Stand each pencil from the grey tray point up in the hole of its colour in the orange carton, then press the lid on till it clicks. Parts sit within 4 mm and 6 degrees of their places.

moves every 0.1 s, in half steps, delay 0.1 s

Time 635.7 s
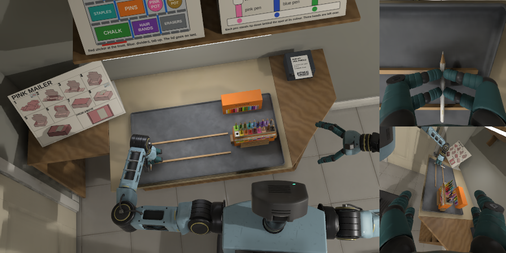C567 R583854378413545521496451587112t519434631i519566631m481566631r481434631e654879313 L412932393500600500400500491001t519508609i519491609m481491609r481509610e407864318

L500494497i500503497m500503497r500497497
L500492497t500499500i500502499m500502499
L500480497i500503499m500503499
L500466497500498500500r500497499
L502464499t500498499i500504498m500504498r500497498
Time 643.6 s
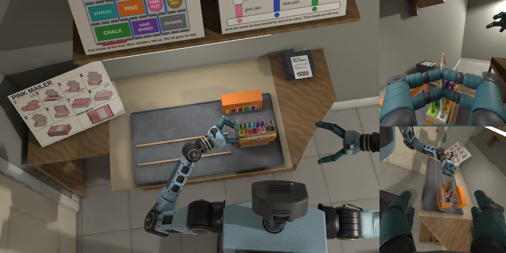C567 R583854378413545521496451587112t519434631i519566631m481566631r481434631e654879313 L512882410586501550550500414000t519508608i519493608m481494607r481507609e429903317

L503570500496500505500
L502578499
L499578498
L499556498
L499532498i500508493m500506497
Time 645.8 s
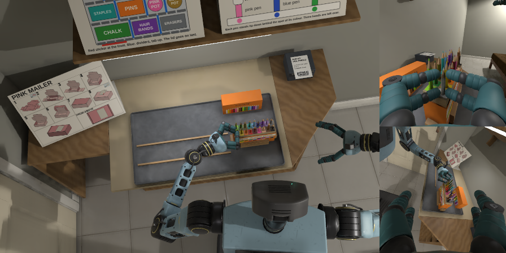C567 R583854378413544521496451587112t519434631i519566631m481566631r481434631e654879313 L511898410586504550550500414008t519512609i519488609m481489609r481512609e434906312

L471448482
L472422484
L475400484
L483408488
L490438490
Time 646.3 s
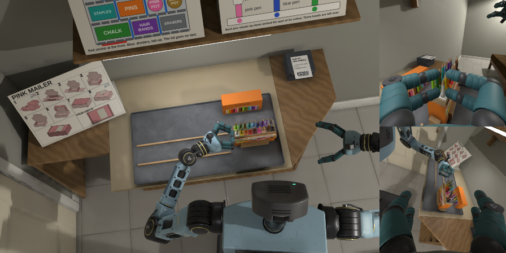C567 R583854378413544521496451587112t519434631i519566631m481566631r481434631e654879313 L506885407586504551551500414008t519512609i519488609m481489609r481512609e426900312

hold
hold
hold
hold
Li500499500m500499500
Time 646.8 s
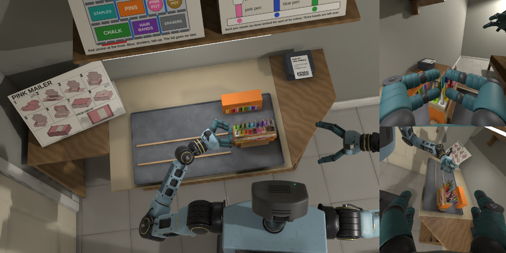C567 R583854378413545521496451587112t519434631i519566631m481566631r481434631e654879313 L505879406586503550550500414008t519512609i519488609m481488609r481512609e425899313

Lt500506508i500494508m500494508r500506508
Lt500521519i500478519m500478519r500522519
Lt500540522i500459522m500458522r500542522
Lt500546513i500457515m500456515r500544515
hold
Li500480499m500480499r500520499
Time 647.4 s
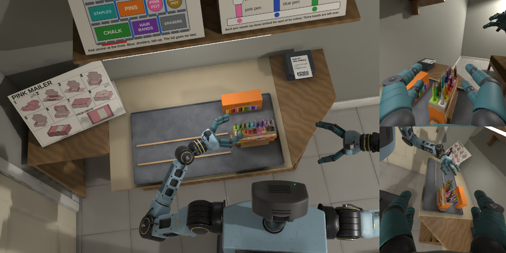C567 R583854378413545521496451587112t519434631i519566631m481566631r481434631e654879313 L505879406586503550550500414101t519561632i519444633m481444633r481556632e425899313

Lt500505499
hold
L500496500t500494500i500505500m500505500r500494500
L500488507497504510500t500488500i500512500m500512500r500488500
L503480518493508520500t500489500r500488500
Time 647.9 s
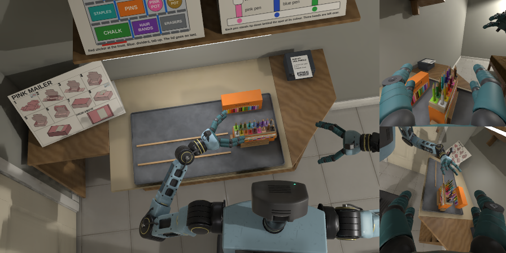C567 R583854378413545521496451587112t519434631i519566631m481566631r481434631e654879313 L505879407586504550550500413103t519560632i519440632m481440632r481559632e424898314

L508476537490514533500t500490499i500510499m500510499r500489499
L511478557486516544500t500489500i500510500m500510500r500489500
L514484577485518552500t500489500i500510500m500511500r500490500
L515490595482518559500t500496500m500507500
L519500604482518562500t500497500i500503500m500503500
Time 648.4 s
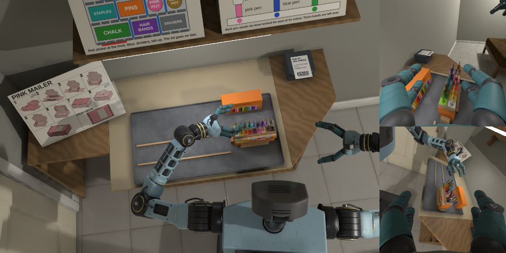C567 R583854378413545521496451587112t519434631i519566631m481566631r481434631e654879313 L508876419586534537538504408073t519544631i519455631m481455631r481544631e420885339

L523508609480520563500t500496500i500505500m500505500r500494500
L527520608482520562500t500489499i500514499m500514499r500485499
L530530605482520562500t500497500i500505500m500505500r500495500
L531544600483520563500t500503500i500497500m500497500r500504500
L531556592483520563500
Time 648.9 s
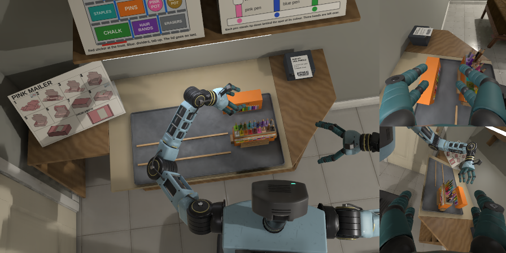C567 R583854378413545521496451587112t519434631i519566631m481566631r481434631e654879313 L512882441568571518522504403061t519539631i519462631m481462631r481536631e441873369

L526568576485518557500m500495500
L522572559488516550500
L514570537491512537500
L507562522495508526500
L500542510
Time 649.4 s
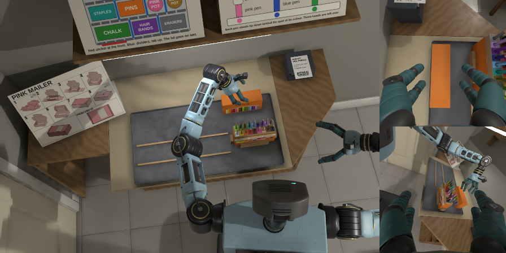C567 R583854378413545521496451587112t519434631i519566631m481566631r481434631e654879313 L516897453544590504511499401069t519543631i519457631m481458631r481542631e463862381

L500522503
hold
hold
hold
hold
L502514496
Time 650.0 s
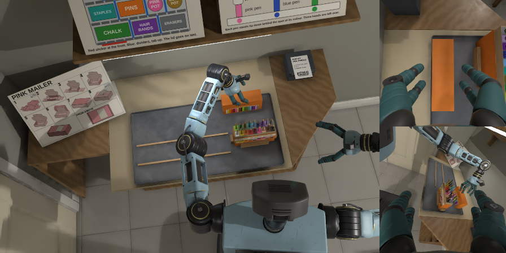C567 R583854378413544521496451587112t519434631i519566631m481566631r481434631e654879313 L516900454541591504510500400069t519543631i519457631m481457631r481542631e465861381

L504526495
L504534495
L502534496
L499534496
L499534496
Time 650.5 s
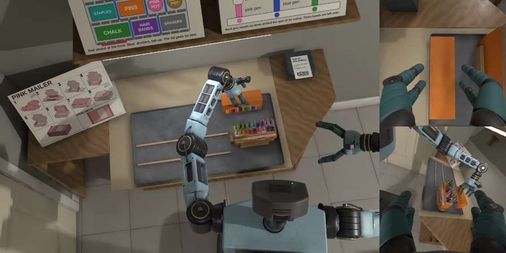C567 R583854378413544521496451587112t519434631i519566631m481566631r481434631e654879313 L517906453541591504510500400069t519543631i519457631m481457631r481542631e465864381

L498534497
L498534497
L499532498
L499530498
L499520498
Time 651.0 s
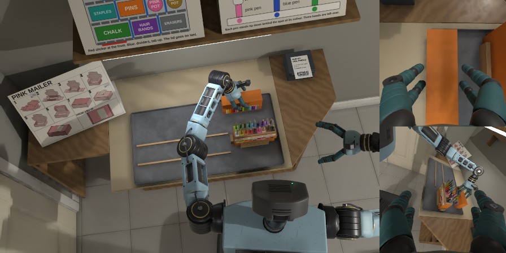C567 R583854378413544521496451587112t519434631i519566631m481566631r481434631e654879313 L517913453541591504510500400069t519543631i519457631m481457631r481542631e466867380

L499512498
hold
hold
hold
Lt500495500i500504500m500505500r500495500
hold
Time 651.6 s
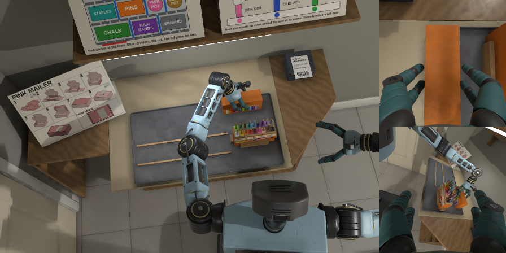C567 R583854378413544521496451587112t519434631i519566631m481566631r481434631e654879313 L517914453541591504510500400068t519542631i519458631m481458631r481542631e466868380

Lt500495500i500504500
Lt500495500i500504500m500505500r500495500
Lt500495500i500505500m500505500r500495500
Lt500495500m500505500r500495500
Lt500495500i500505500m500505500r500495500
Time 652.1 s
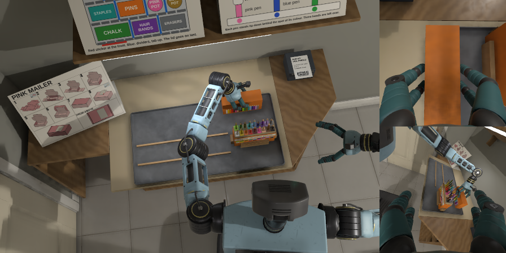C567 R583854378413544521496451587112t519434631i519566631m481566631r481434631e654879313 L517914453541591504510500400053t519534631i519464631m481465631r481534631e466868380

Lt500500499i500505500m500500499r500495500
Lt500497499i500506499m500506499r500495499
Lt500490498i500516497m500517497r500485497
Lt500483497i500525494m500527494r500475494
Lt500481496i500527493m500528493r500473492
Lt500482496r500473492
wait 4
L498494497
L498488497
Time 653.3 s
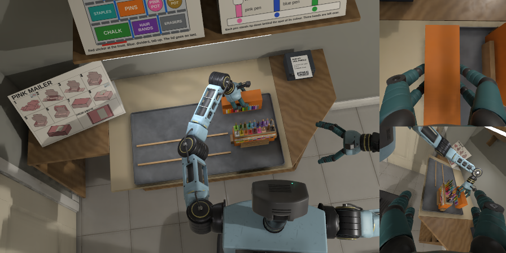C567 R583854378413544521496451587112t519434631i519566631m481566631r481434631e654879313 L517914453541591504510500400049t519532631i519466631m481467631r481532631e466868380

L499478498
L499468498
L499452498500498500500
L499432496
L499408488500500497500
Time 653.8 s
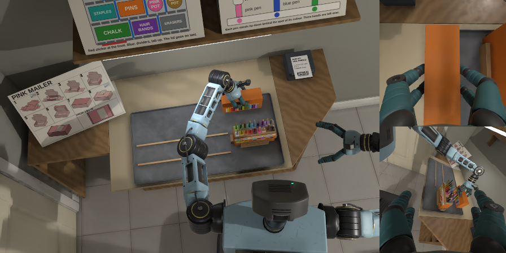C567 R583854378413544521496451587112t519434631i519566631m481566631r481434631e654879313 L517908453541591504510500401049t519532631i519466631m481467631r481532631e465865380

L501388479
L504372466501500494500
L507364454500498493500e478472501
L516364435e472474496
L518370418498500494500e471480495
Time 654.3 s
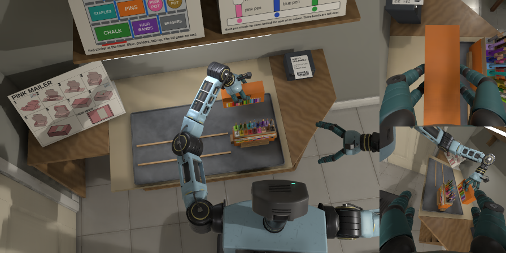C567 R583854378413544521496451587112t519434631i519566631m481566631r481434631e654879313 L518885448544590505511500401049t519532631i519466631m481467631r481532631e460859381

L523384399e467484493
L525402385498502497500e468494492
L529426377497502500500e468492492
L529454377498504504500e467492490
L526486392496502508500e477496493
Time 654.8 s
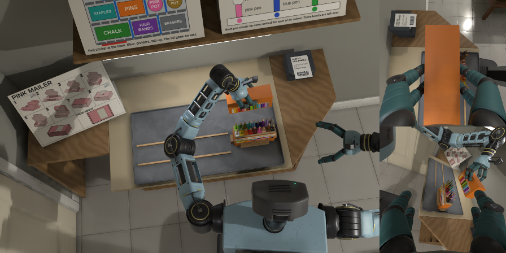C567 R583854378413544521496451587112t519434631i519566631m481566631r481434631e654879313 L523864427545589505511500401049t519532631i519466631m481467631r481532631e453856379

L518512415497502510500
L511518446
hold
hold
hold
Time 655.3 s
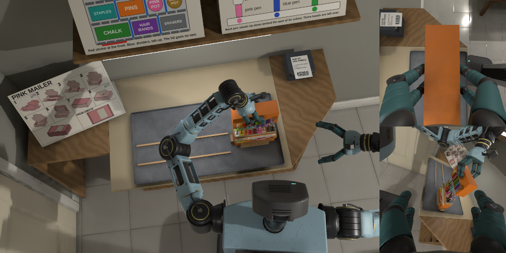C567 R583854378413544521496451587112t519434631i519566631m481566631r481434631e654879313 L527865414541591505511500401049t519532631i519466631m481467631r481532631e450857378

hold
hold
L503504498
L508514497501502502500
L508530497
L505546496
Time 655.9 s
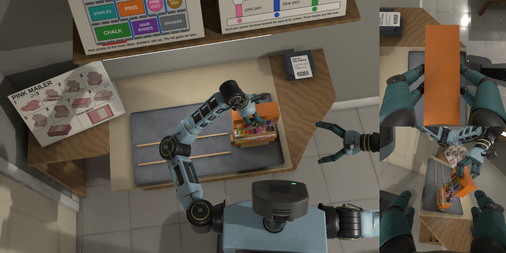C567 R583854378413544521496451587112t519434631i519566631m481566631r481434631e654879313 L528866414541591504510500400049t519532631i519466631m481467631r481532631e451858378

L500558497
L499564498
L497566500
L500564500
L500556500
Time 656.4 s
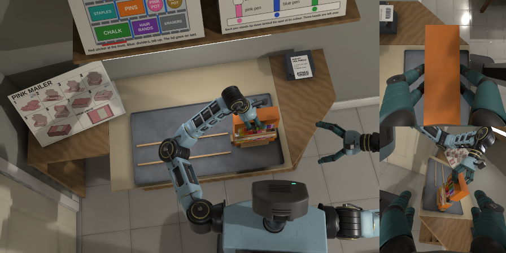C567 R583854378413544521496451587112t519434631i519566631m481566631r481434631e654879313 L528879414540591504510500400049t519532631i519466631m481467631r481532631e448864376

L499544498
L498528497
L498514497
hold
hold
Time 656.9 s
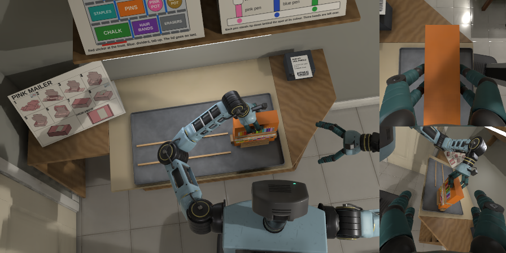C567 R583854378413544521496451587112t519434631i519566631m481566631r481434631e654879313 L528886414541591504510500400049t519532631i519466631m481467631r481532631e447867375

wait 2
L499500498
L499504498500498500500
L499508498
L497510500
L497514500
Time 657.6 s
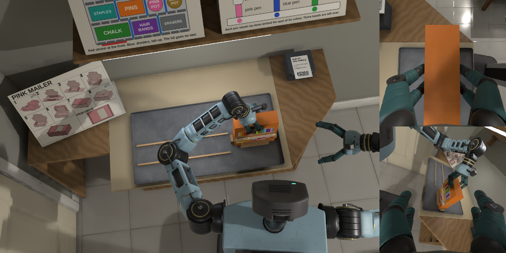C567 R583854378413544521496451587112t519434631i519566631m481566631r481434631e654879313 L528887414540591504510500401049t519532631i519466631m481467631r481532631e447868374

L498516497
hold
hold
L499502498
hold
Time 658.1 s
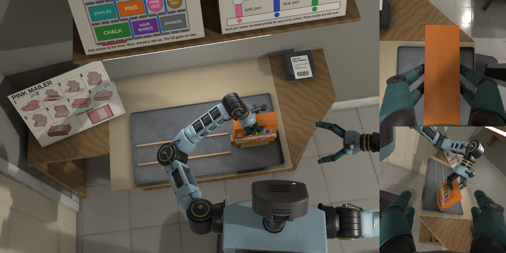C567 R583854378413544521496451587112t519434631i519566631m481566631r481434631e654879313 L528889414540591504510500401049t519532631i519466631m481467631r481532631e446868374

hold
hold
L500506497499502498500
L500512497500502497500
L500516497
L500516497
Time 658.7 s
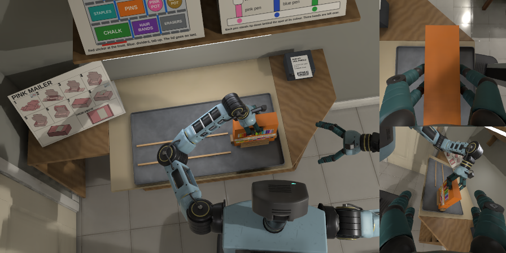C567 R583854378413545521496451587112t519434631i519566631m481566631r481434631e654879313 L528891414541591504510500400049t519532631i519466631m481467631r481532631e446869374

L500514497
L502514496499500498500
L503518498
L503518498
hold
